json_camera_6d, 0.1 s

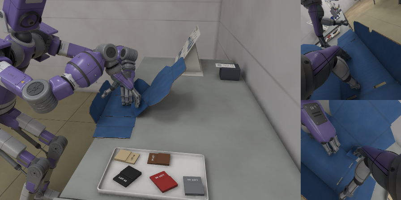R -132 5 1078, -30 89 35, 94 22 25, 96, tips 15 -25 115, 22 117 117, 5 120 116, -12 120 113. L -120 -6 1232, 1 92 40, 1 -40 92, 88, tips 15 6 125, 21 -96 126, 3 -98 125, -13 -99 122. Base. Camera 1300, 1 -91 -41
{"right": {"position": [-0.132, 0.005, 1.078], "rotation": [-0.146, -0.406, 0.902, 0.943, 0.219, 0.251], "gripper": 0.096, "thumb": [0.015, -0.025, 0.115], "index": [0.022, 0.117, 0.117], "middle": [0.005, 0.120, 0.116], "ring": [-0.012, 0.120, 0.113]}, "left": {"position": [-0.120, -0.006, 1.232], "rotation": [-1.000, 0.007, 0.011, 0.008, -0.399, 0.917], "gripper": 0.088, "thumb": [0.015, 0.006, 0.125], "index": [0.021, -0.096, 0.126], "middle": [0.003, -0.098, 0.125], "ring": [-0.013, -0.099, 0.122]}, "base": [0.000, 0.000, 0.000]}

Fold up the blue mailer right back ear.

{"right": {"position": [-0.121, 0.013, 1.099], "rotation": [-0.111, -0.407, 0.906, 0.947, 0.233, 0.221], "gripper": 0.096, "thumb": [0.015, -0.025, 0.116], "index": [0.023, 0.119, 0.116], "middle": [0.004, 0.120, 0.117], "ring": [-0.012, 0.120, 0.114]}, "left": {"position": [-0.122, 0.006, 1.240], "rotation": [-1.000, -0.008, 0.012, 0.014, -0.410, 0.912], "gripper": 0.073, "thumb": [0.015, 0.001, 0.126], "index": [0.021, -0.095, 0.126], "middle": [0.004, -0.097, 0.126], "ring": [-0.013, -0.099, 0.122]}, "base": [0.000, 0.000, 0.000]}
